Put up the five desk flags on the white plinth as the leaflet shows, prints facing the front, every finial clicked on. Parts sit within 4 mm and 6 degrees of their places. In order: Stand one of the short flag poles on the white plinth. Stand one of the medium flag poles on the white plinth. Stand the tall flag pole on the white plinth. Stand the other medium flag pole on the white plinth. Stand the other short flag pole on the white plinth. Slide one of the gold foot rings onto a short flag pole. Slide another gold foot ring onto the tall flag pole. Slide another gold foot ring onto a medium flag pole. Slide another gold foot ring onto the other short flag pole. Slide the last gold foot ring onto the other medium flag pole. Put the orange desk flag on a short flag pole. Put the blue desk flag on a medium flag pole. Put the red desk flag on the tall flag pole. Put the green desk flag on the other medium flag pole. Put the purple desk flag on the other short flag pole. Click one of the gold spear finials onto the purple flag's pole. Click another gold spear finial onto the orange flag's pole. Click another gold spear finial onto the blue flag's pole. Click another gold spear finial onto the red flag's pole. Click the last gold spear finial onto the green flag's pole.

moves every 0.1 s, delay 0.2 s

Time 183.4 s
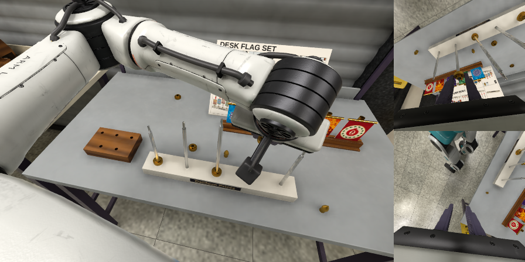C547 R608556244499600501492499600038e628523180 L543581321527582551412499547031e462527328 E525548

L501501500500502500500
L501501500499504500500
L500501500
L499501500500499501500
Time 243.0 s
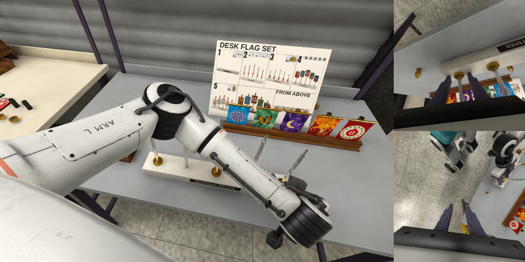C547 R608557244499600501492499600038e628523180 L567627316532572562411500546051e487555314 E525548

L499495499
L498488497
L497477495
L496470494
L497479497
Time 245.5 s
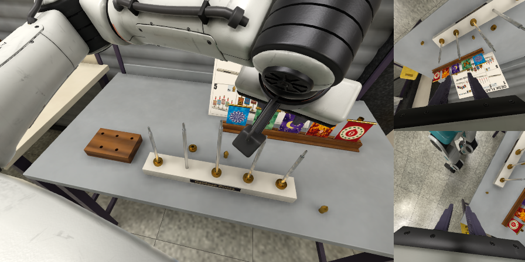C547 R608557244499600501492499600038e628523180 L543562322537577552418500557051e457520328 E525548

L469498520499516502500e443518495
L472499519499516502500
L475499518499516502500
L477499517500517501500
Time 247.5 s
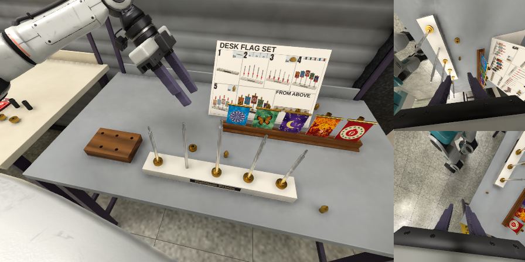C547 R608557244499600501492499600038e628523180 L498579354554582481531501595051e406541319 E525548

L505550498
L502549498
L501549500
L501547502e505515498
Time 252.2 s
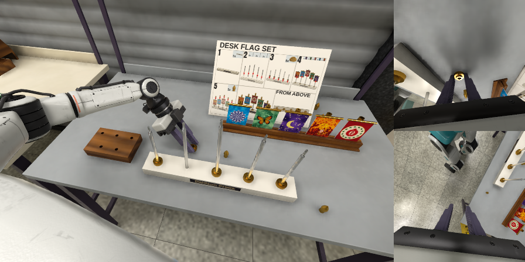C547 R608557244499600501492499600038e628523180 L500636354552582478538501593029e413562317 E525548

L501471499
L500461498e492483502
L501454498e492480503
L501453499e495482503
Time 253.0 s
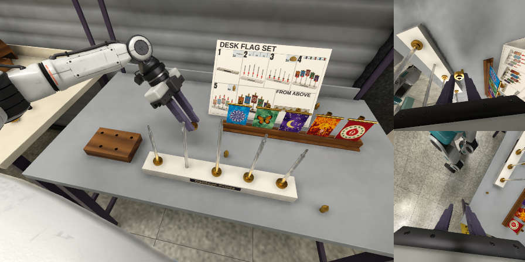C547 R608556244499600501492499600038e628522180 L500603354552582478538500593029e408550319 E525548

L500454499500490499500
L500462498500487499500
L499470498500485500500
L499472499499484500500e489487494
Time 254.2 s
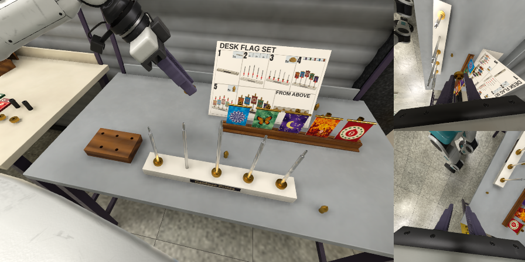C547 R608557244499600501492499600038e628523180 L499567351556582513477500597029e397536313 E525548

L498498492500483500500
L499499492499484500500
L499499492499484500500
L498499492500484500500
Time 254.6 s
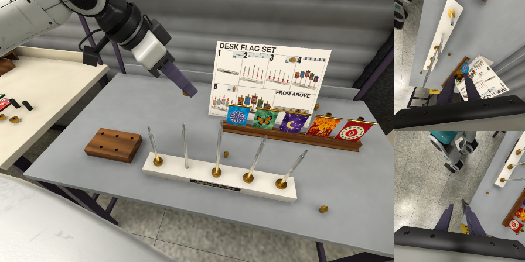C547 R608557244499600501492499600038e628523180 L498566347550582527453500588029e395535312 E525548

L498500491500483501500
L498500491499483501500
L498499492499483500500e512492508
L497498492500483500500e512492509
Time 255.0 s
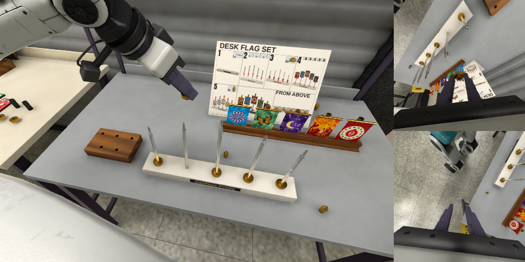C547 R608557244499600501492499600038e628523180 L498566344542582539432500573029e397534314 E525548

L496498492500484500500
L496501490500484500500
L497504488500483500500
L498506487500483500500
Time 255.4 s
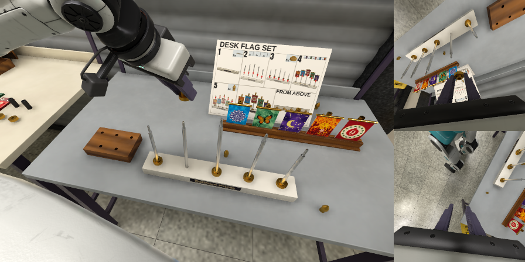C547 R608556244499600501492499600038e628523180 L496564340531582548415500553029e403530318 E525548

L497508486499483500500
L496510485499483500500e526493511
L497511486500485501500e524487509
L499513491500491501500e515490505
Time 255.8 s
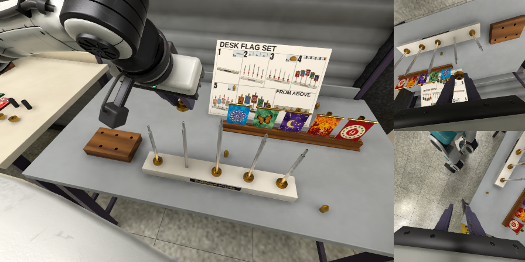C547 R608556244499600501492499600038e628523180 L494567334517582554404501529029e413529323 E525548

L500513497e504497501
L500509500e498498499
L501506500e498497499
hold
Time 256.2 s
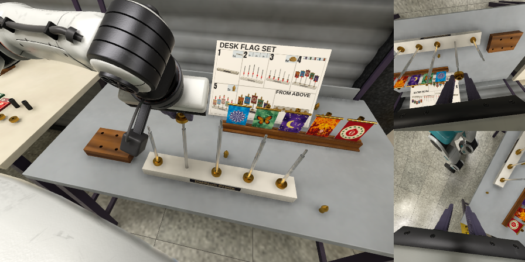C547 R608557244499600501492499600038e628523180 L494573331510582556402499518029e420525326 E525548

hold
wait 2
L501502500
L501503500
L501503500
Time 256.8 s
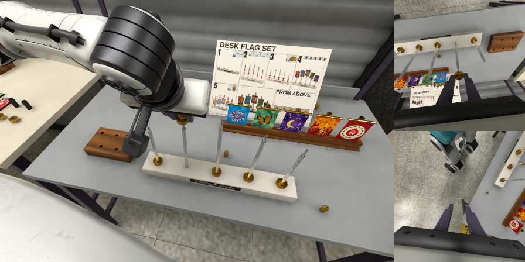C547 R608556244499600501492499600038e628523180 L494574331510582556402500518029e420524325 E525548

L500503500
L500503500
L501503499
L501503499
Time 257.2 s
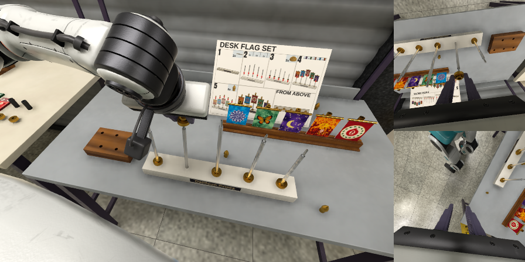C547 R608556244499600501492499600038e628523180 L495575331510582556402500518029e420525326 E525548

L500504500
L500505500
L500506500
L500506499
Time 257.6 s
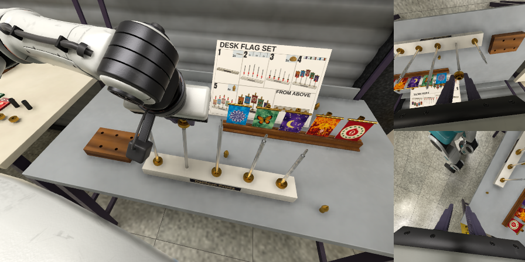C547 R608556244499600501492499600038e628523180 L495577331510582556402500518029e421526326 E525548

L500505499
L499505500
L499504500
L500503500
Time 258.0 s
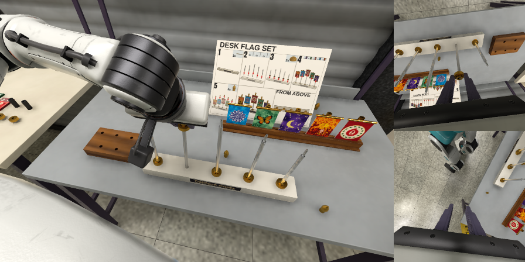C547 R608556244499600501492499600038e628523180 L495579331510582556402500518029e421527326 E525548

hold
hold
hold
L500500501
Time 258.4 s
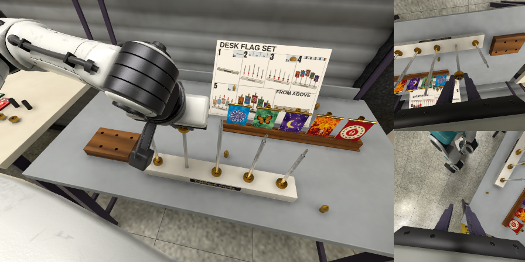C547 R608556244499600501492499600038e628523180 L495580331510582556402500518029e421528326 E525548

hold
hold
hold
L500499500
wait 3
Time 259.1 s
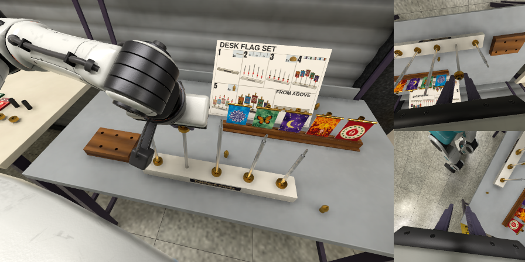C547 R608556244499600501492499600038e628523180 L495580331510582556402500518029e420528326 E525548

L499500501
L499501501
hold
hold
hold
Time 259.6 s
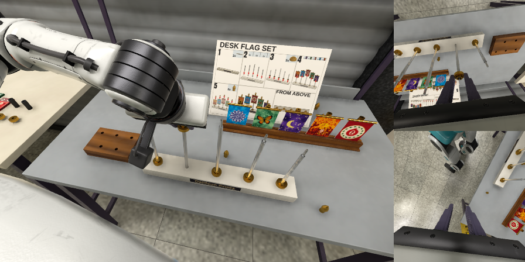C547 R608556244499600501492499600038e628523180 L494580331510582556402500518029e420528326 E525548

hold
L499499499
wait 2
L500501500
hold
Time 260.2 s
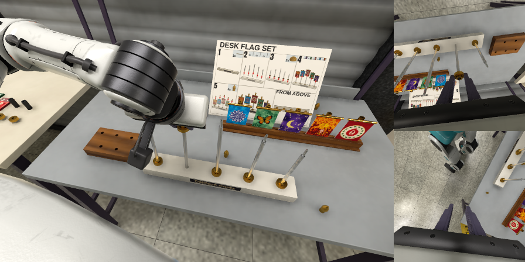C547 R608556244499600501492499600038e628523180 L494580331510582556402500518029e420528326 E525548

L500501500
L500501499
L500501499
L500501500
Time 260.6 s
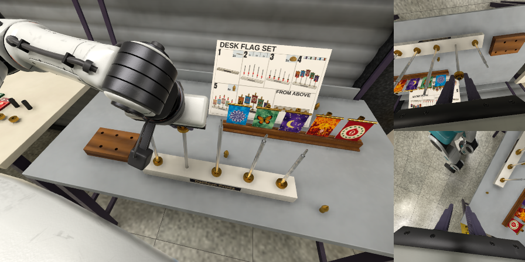C547 R608556244499600501492499600038e628523180 L494581331510582556402500518029e420528326 E525548

hold
L500502501
hold
L500500500
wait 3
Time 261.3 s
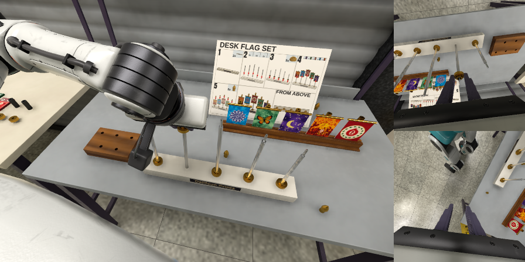C547 R608556244499600501492499600038e628523180 L494581331510582556402500518029e420529326 E525548

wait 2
L500499500
L500497500
L500497501
L501499502
hold
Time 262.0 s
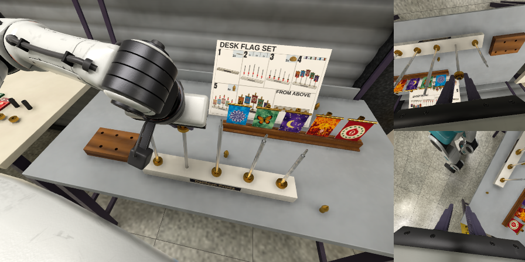C547 R608556244499600501492499600038e628523180 L494580331510582556402500518029e420528326 E525548

L500501500
hold
hold
hold
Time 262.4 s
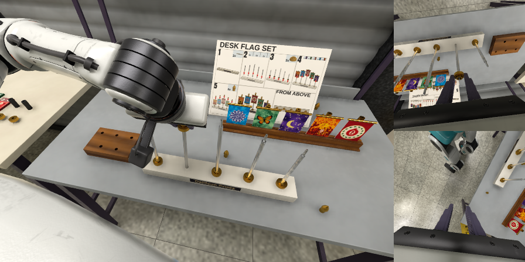C547 R608556244499600501492499600038e628523180 L494580331510582556402500518029e420528326 E525548

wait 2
L500501500
hold
L500501500
L500502499
hold
L500502499
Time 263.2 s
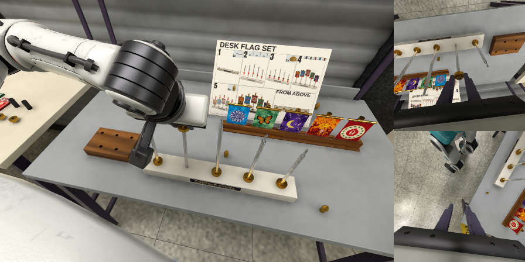C547 R608556244499600501492499600038e628523180 L494581331510582556402500518029e420529326 E525548

hold
L500500500
L500500500500500500500
L500500501
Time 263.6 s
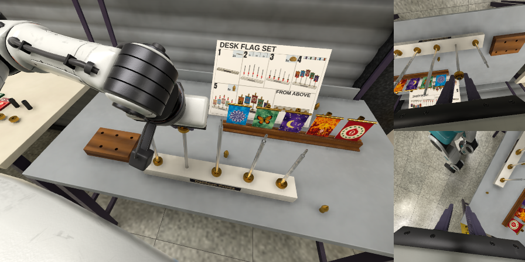C547 R608556244499600501492499600038e628523180 L494581331510582556402500518029e420529326 E525548

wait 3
L500499500
L500498499
hold
hold
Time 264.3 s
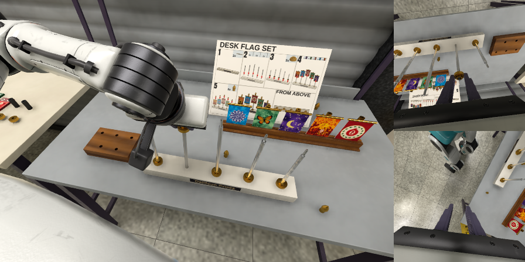C547 R608556244499600501492499600038e628523180 L494581331510582556402500518029e420529326 E525548

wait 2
L500501500
hold
L500501500
L500501500
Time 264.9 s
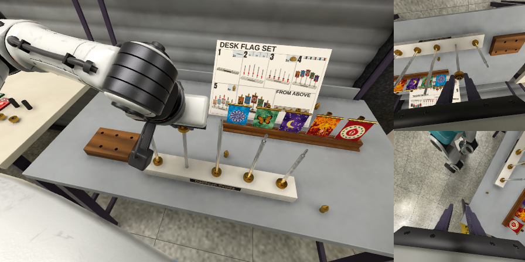C547 R608556244499600501492499600038e628523180 L494581331510582556402500518029e420529326 E525548

hold
L500501500
hold
L500501500
L500501500
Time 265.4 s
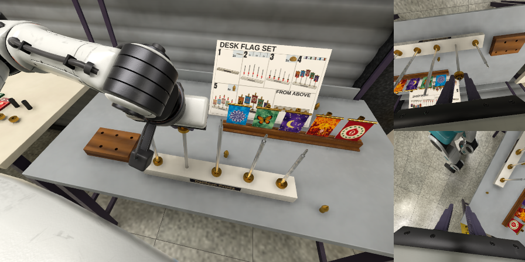C547 R608556244499600501492499600038e628523180 L494581331510582556402500518029e420529326 E525548

L500501500
L499502500
hold
hold
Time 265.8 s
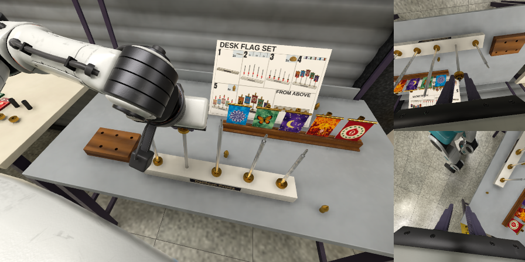C547 R608556244499600501492499600038e628523180 L494581331510582556402500518029e420529326 E525548

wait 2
L500502500
L500504500
L500506500
L500506499
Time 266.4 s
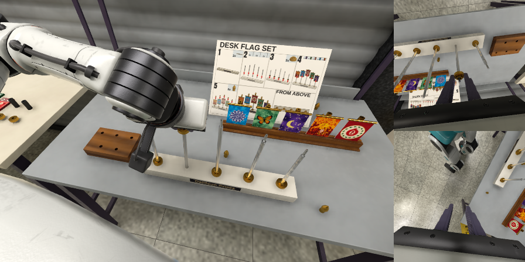C547 R608556244499600501492499600038e628523180 L494582331510582556402500518029e420530326 E525548

L500505499
L500505500
L500506500
L500506500
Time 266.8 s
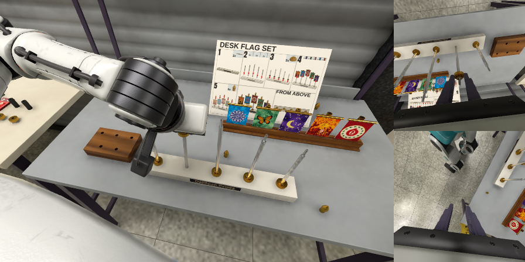C547 R608556244499600501492499600038e628523180 L494585331510582556402500518029e420531326 E525548

L500506499
L500506499
L500505500
L500505500
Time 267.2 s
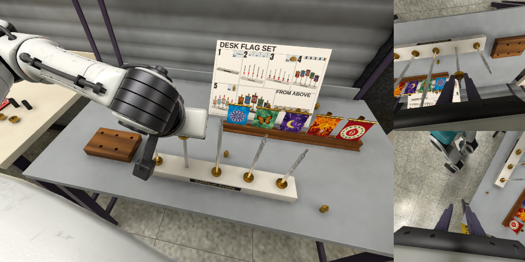C547 R608556244499600501492499600038e628523180 L494587330510582556402500518029e420533326 E525548

L500506500
L500506500
L500506500
L500506500
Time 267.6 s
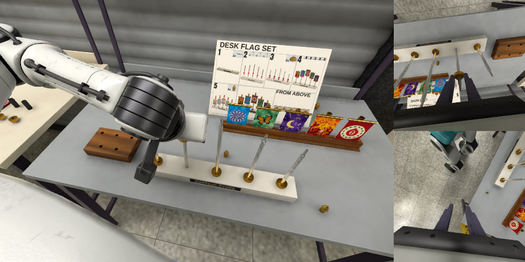C547 R608556244499600501492499600038e628523180 L494590331510582556402500518029e420534326 E525548

L500506500
L500506500
L500506500
L500505500
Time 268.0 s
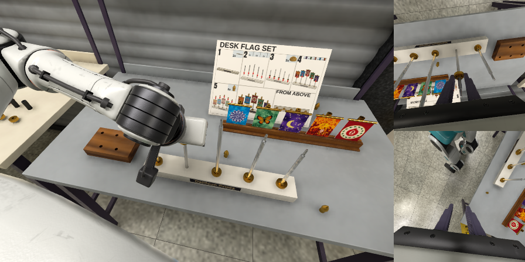C547 R608556244499600501492499600038e628523180 L494593331510582556402500518029e420536326 E525548

L501505500
L501506500
L500506500
L500506500
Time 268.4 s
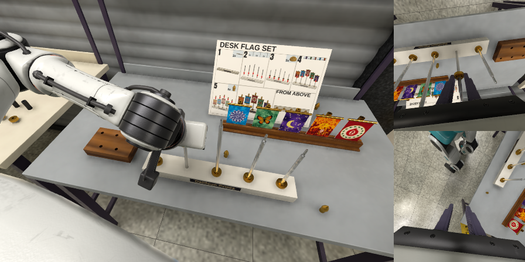C547 R608556244499600501492499600038e628523180 L494595331510582556402500518029e420537326 E525548

L500506500
L500505500
L500505500
L501506500
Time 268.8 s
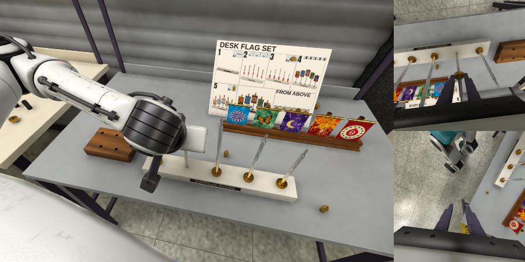C547 R608556244499600501492499600038e628523180 L494598331510582556402500518029e420539326 E525548

L501506500
L500505500e500499500
L500505500
L500505500
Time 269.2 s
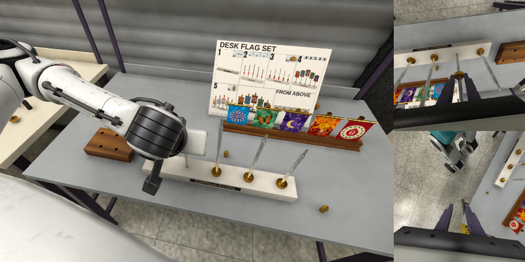C547 R608556244499600501492499600038e628523180 L495600331510582556402500518029e421540326 E525548

L500506500
L500506500
L500505500
L500505500
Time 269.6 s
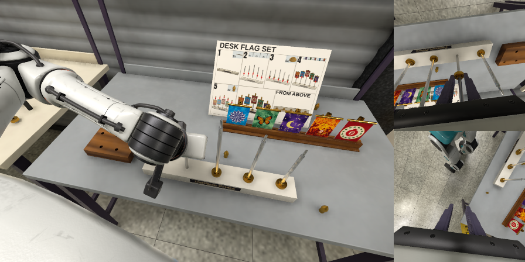C547 R608557244499600501492499600038e628523180 L495603331510582556402500518029e421541326 E525548

L500505499
L500505500
L500506500
L499506500
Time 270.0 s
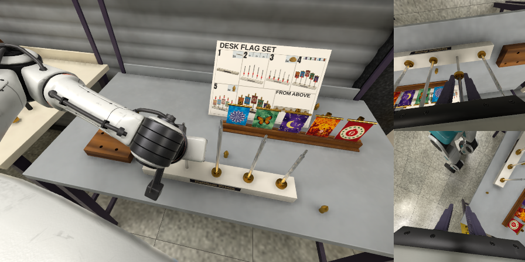C547 R608557244499600501492499600038e628523180 L495606331510582556402500518029e421543326 E525548

L499505500
L500505500
L500505500
L500506500
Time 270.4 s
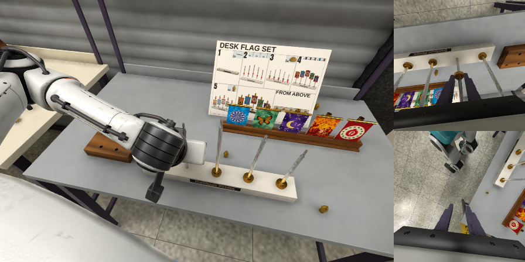C547 R608557244499600501492499600038e628523180 L494608331510582556402500518029e421544326 E525548

L500506500
L501505500
L501505500
L500506500
